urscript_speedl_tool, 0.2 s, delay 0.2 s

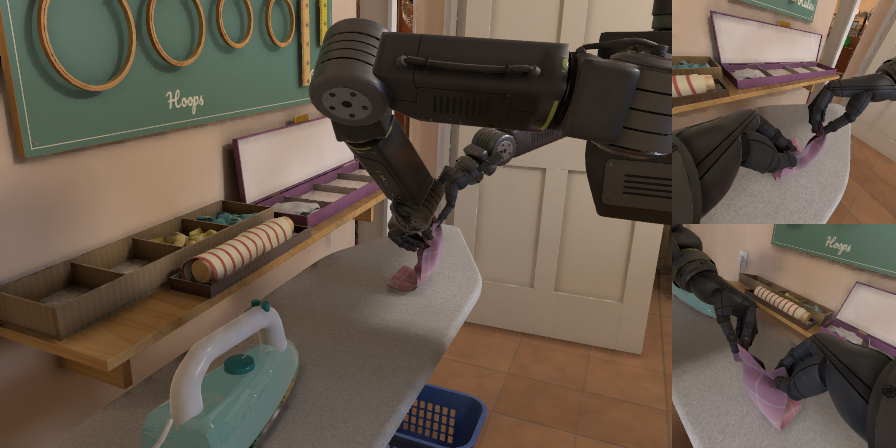R 199 351 1115, -16 90 -42, -99 -13 9, 0, tips 13 37 103, 18 49 106, 3 48 105, -10 43 102, -23 44 92. L 165 352 1040, 57 67 48, 68 -5 -73, 0, tips 13 -32 106, 20 -43 106, 3 -42 106, -10 -38 102, -23 -40 92. Base. Camera 1366, 0 30 95, 100 0 0

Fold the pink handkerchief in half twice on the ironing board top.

speedl(in_tool([-0.025, -0.057, 0.018, -0.11, -0.02, 0.01]), a=5) # right
rq_move(255) # right
set_thumb([0.000, 0.000, 0.000]) # right
set_index([0.000, 0.000, 0.000]) # right
set_middle([0.000, 0.000, 0.000]) # right
set_ring([0.000, 0.000, 0.000]) # right
set_little([0.000, 0.000, 0.000]) # right
speedl(in_tool([0.003, 0.024, 0.054, -0.13, -0.08, 0.15]), a=5) # left
rq_move(255) # left
set_thumb([0.000, 0.000, 0.000]) # left
set_index([0.000, 0.000, 0.000]) # left
set_middle([0.000, 0.000, 0.000]) # left
set_ring([0.000, 0.000, 0.000]) # left
set_little([0.000, 0.000, 0.000]) # left
set_base([0.000, 0.000, 0.00])
